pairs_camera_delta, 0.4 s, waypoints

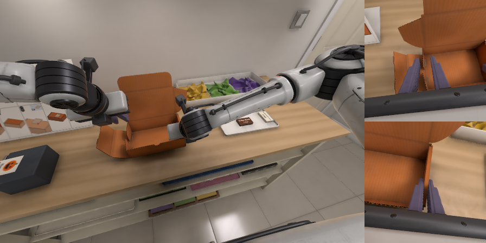R -1 44 566, -13 15 98, 97 -20 16, 9. L -217 -9 470, -9 19 98, 97 -21 13, 26. Base. Camera 1326, 0 -71 -71

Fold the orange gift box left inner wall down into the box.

R: position x=+0 y=+1 z=+1 rotation rx=+0.1 ry=+0.4 rz=-0.4 grip=-9 | L: position x=-105 y=+36 z=-33 rotation rx=-3.3 ry=+2.4 rz=-2.7 grip=+24 | base forward=+0 left=+0 turn_left=+0.0
